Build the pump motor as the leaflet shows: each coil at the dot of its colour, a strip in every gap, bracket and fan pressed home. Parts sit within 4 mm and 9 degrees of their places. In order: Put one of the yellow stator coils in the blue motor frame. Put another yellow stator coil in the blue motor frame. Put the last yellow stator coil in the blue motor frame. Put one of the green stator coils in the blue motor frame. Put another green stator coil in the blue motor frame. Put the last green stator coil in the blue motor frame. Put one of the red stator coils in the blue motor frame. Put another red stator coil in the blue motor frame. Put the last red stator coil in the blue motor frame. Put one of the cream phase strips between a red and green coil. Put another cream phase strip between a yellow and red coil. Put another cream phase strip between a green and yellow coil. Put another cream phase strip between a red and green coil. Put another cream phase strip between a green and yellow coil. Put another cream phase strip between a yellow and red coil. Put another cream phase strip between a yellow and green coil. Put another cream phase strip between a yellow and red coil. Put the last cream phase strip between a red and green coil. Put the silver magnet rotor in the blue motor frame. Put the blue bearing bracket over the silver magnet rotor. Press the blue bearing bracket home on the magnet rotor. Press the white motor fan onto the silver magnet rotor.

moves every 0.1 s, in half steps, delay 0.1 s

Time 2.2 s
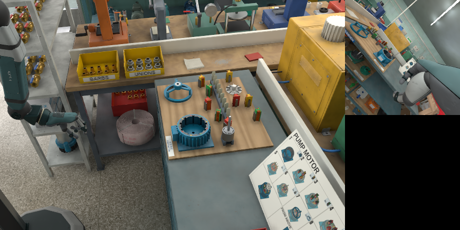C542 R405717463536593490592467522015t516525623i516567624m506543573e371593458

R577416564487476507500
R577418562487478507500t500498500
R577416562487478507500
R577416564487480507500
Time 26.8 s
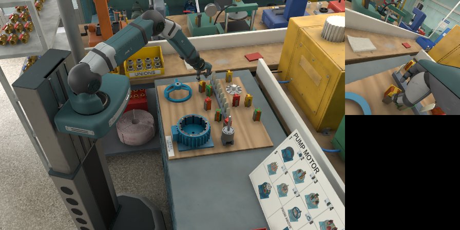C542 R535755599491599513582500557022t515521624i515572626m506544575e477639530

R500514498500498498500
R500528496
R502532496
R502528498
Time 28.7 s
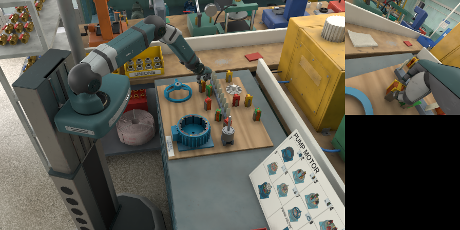C542 R535762598492599512581499558009t515529624i515561625m506544572e478644530

Rm500500497
Rm500500497
Rm500500497
hold
Rm500500497
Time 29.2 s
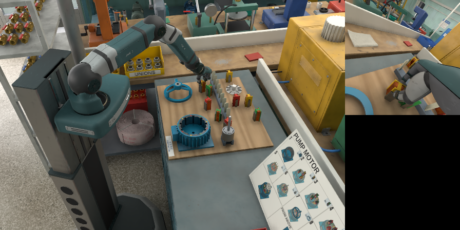C542 R535762598492599512581499558009t515529624i515561625m506544568e478644530

hold
R500500500m500500497
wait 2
Rt502517495i503484494m500501500
R500496500t503529489i505473488
R500474500t504534485i506468483
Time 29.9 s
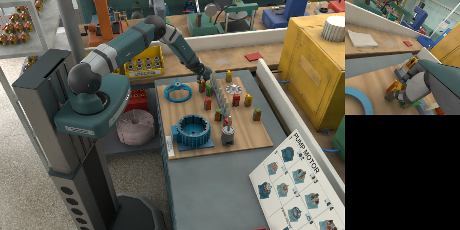C542 R535762598492599512581499558008t515529624i516561625m507545564e478644530

R500448500t504534485i506467483m500500499
R500426498
R499414490
R497418462498504500500
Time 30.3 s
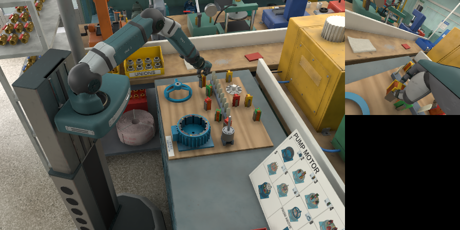C542 R535753598492599513581499558007t515531624i516561625m507545563e477637529

R494432430498508500500
R492450402500512500500
R491466386500514500500
R490478376500516502500
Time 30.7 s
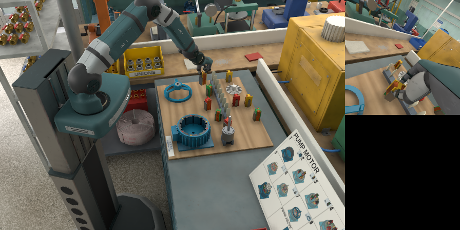C542 R533738582493599513585499552007t515531624i516561625m507545563e475619521

R492484374500518502500
R494488372500520502500
R494492370498520502500
R492492372498520500500
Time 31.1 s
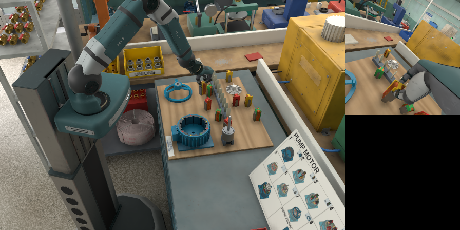C542 R531735555495599515592499540007t515531624i516561625m507545563e475608510

R492492372500522500500
R494494372500524500500
R494496372500524502500
R495506382498524502500
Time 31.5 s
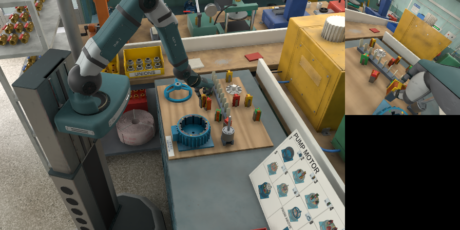C542 R530733529497599516597499524007t515531624i516561625m507545563e475601498

R496518398500522500500
R497530432500514500500
R499534464498506500500
R501522484498502500500
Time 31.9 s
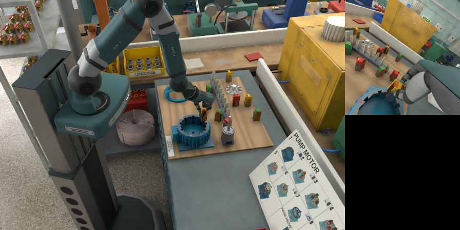C542 R528738512499599516599499511007t515531624i516561625m507545563e479601490

hold
R500500496
hold
hold
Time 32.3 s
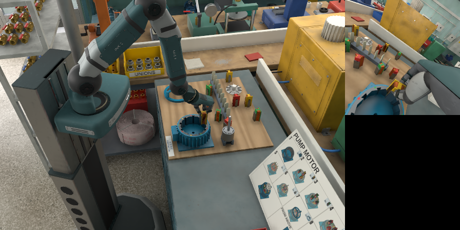C542 R528740511499599516599499511007t515531624i516561625m507545563e481603489

Rt505533485
R500502498502504502500
R500508496506508502500
R502514496506510502500
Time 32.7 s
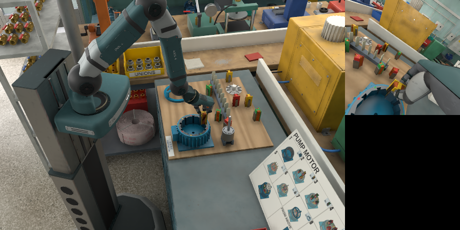C542 R529740510499599517600500509007t515531624i516561625m507545563e481603489

R502520498
R500516500
hold
hold
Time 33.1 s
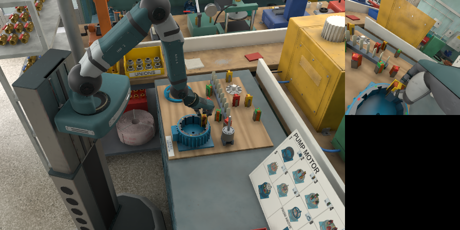C542 R529744510499598519600500506007t515531624i516561625m507545563e484607490

hold
R500522500500498498500
R498546502498496498500
R498550502
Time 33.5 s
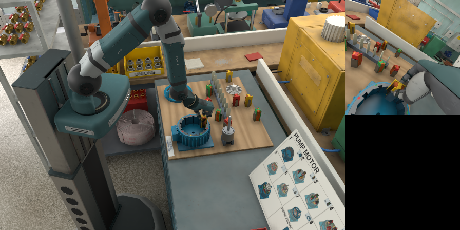C542 R529747510499598519600499507007t515531624i516561625m507545563e485608490

R500540502t504526490i504474488
R498522500500498500500t501509498i501491497
R498506500t500499500i500501500
Rt500497500i499503500
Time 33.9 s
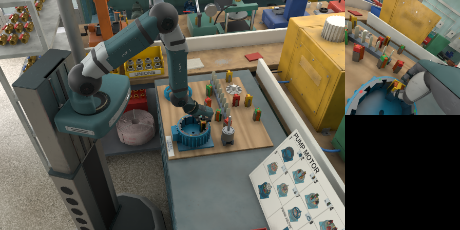C542 R529755511499598518600500508009t516530624i517561625m507545563e490616492

Rt500496500i500505500
R500500500500500500500t500495500i499506500m500500502
Rm500498507
Rt500498500m500499509
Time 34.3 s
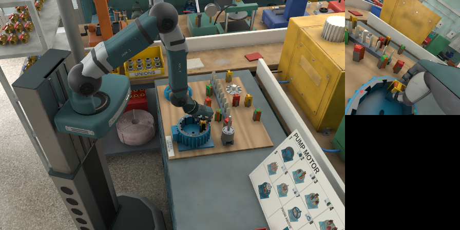C542 R528755511499598518600499508016t515525624i516568625m507545564e490616492

hold
Rm500500502
Rm499500502
Rm499500502
hold
R500496500
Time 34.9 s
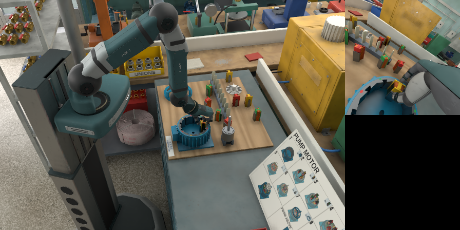C542 R528755511499598518600500508018t515524624i515569626m506543573e490616492

R500476500
R504456504500498498500
R520454519494488494500
R539464537487476491500t500494500i500506500
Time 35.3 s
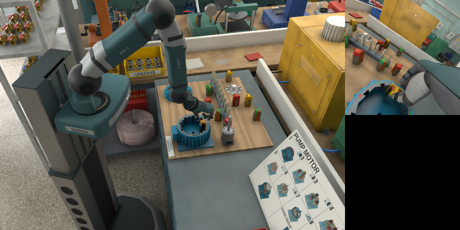C542 R529749511500598517600498510018t515524624i515570626m506543574e488612491

R561484557481464485500
R576500572474456482500
R580510578472452478500
R583514580472452476500
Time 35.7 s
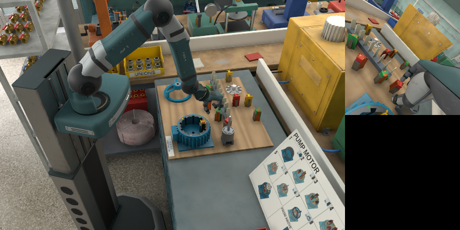C542 R544746524508600503592492538026t515518624i515575626m506543574e486612496

R581516580474454474500
R581518580474456474500
R581518580472456472500
R581518580472456472500
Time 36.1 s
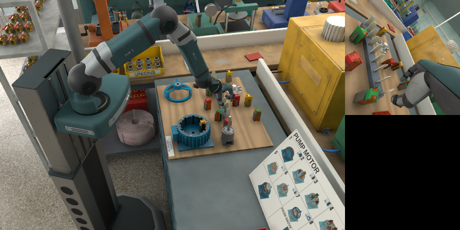C542 R562750540528595488571488569027t515518624i515576626m506543574e490624503

R580518578472460472500
R578520578474460470500
R574520572474464470500
R567518567476468474500
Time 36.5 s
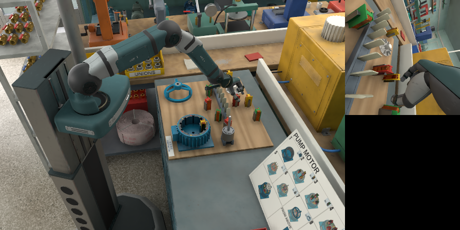C542 R581753556551584481545493589027t515518624i515576626m506543574e493640510

R552514552482476479500
R535510535487484485500
R518504519493492491500
hold
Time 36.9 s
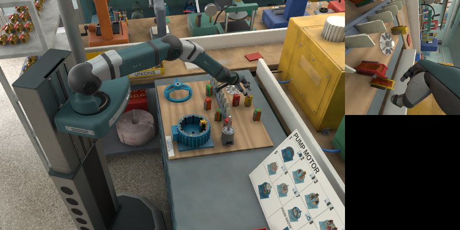C542 R591755565564574480530500595027t515518624i515576626m506543574e493657513

hold
hold
R500516502
R500530502500500498500
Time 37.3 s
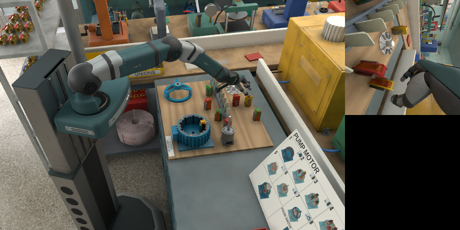C542 R592755566565573480529500596027t515518624i515576626m506543574e493658513

R498536502
R498528502t500505500i500495500
R498516500500500500500
Rt500505500i500495500
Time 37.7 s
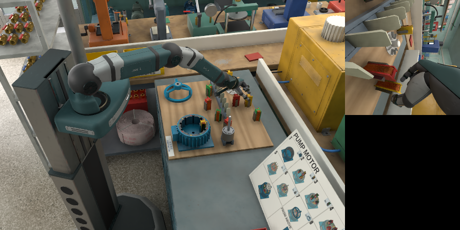C542 R592762566565573480529500596023t515520624i515573626m506543574e493665513

R500500500t500504500i500494500
Rt500503500i500494500
Rt500503500i500494500
Rt500499500i500494500
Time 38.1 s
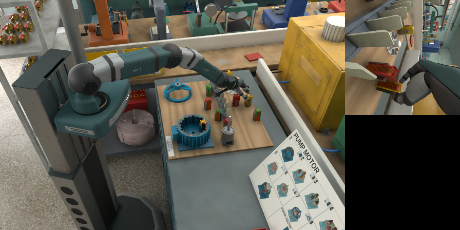C542 R591763566565573480529500596016t515524624i516568626m506543574e493666513

Ri500494500
Rt500501500i500498499
Rt500505499i500495498
R500500498500502502500t500506499m501500497
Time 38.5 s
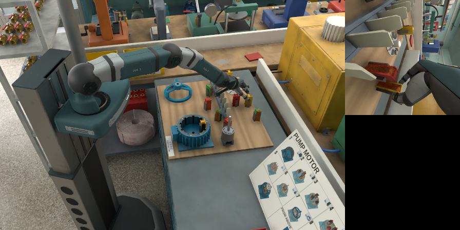C542 R591762566565573480529500596014t515524624i516563626m506543574e493666513

R504498500505510516500i500496499
R506496500512522531500m500500497
R508494499515530537500t501505499i501496499m500500497
R506496500515530533500i501495499m500500497
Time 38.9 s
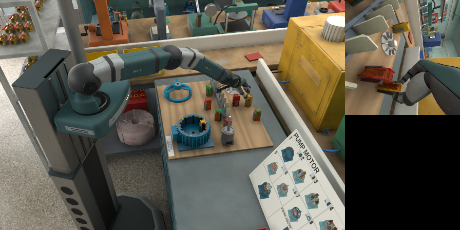C542 R592762566551583479539499592012t515525624i515562625m506544571e493667513

R502496500510518519500t501505499m500500497
R500498498m500500497
R500500498500502502500t500506499
Ri500495498m500501498
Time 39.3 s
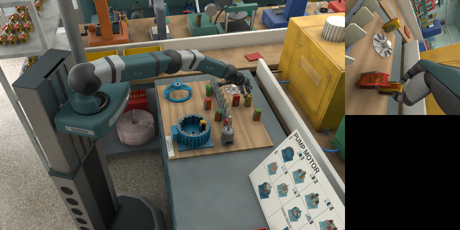C542 R592762566538590478549500587011t515526624i516561625m507544567e493672512

Ri501494498m500501498
Rt500508499i501491498
Rt501517496i503484495
R500494500t502526491i504475489
R502472500t503527490i505473487m500500499
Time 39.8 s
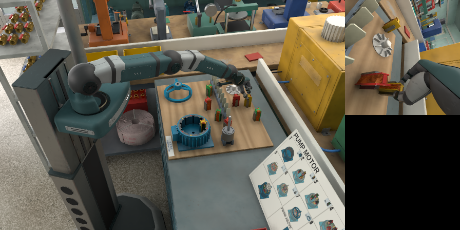C542 R592762566538590478550500587010t515528624i516560625m507545565e493672512

R502442500t503529489i504471486
R500406500t503531488i503468484m500500499
R498382500t504533486i506466482m500500499
R496368500500500500500
